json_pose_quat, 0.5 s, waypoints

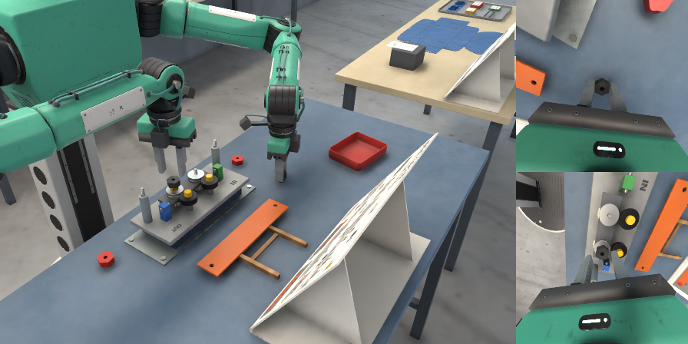R 462 -66 145, 1 -1 -100, 93 37 0, 36. L 575 200 25, 1 0 -100, -35 94 0, 28. Base. Camera 1102 -624 713, -48 66 -57, 81 59 -1
{"right": {"position": [0.462, -0.066, 0.145], "rotation": [0.005, 0.562, 0.827, -0.002], "gripper": 0.036}, "left": {"position": [0.575, 0.200, 0.025], "rotation": [0.003, -0.177, 0.984, -0.002], "gripper": 0.028}, "base": [0.000, 0.000, 0.000]}

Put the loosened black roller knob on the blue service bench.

{"right": {"position": [0.462, -0.067, 0.140], "rotation": [0.005, 0.560, 0.828, 0.000]}, "left": {"position": [0.574, 0.200, 0.022], "rotation": [0.003, -0.178, 0.984, -0.002], "gripper": 0.015}}
